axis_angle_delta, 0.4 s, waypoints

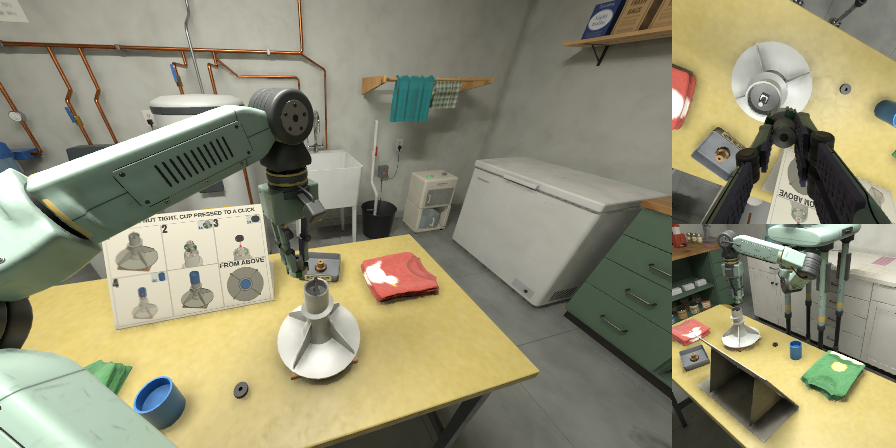R 594 -34 1088, 0 1 -100, -42 91 0, 21. Base. Camera 243 -23 1365, 83 -22 -52, -25 -97 0

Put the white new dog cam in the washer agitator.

position: -0.3 -3.3 -1.1; rotation: -0.02 0.02 -1.00 4.2; gripper: 1.6
base: 0.0 0.0 0.0
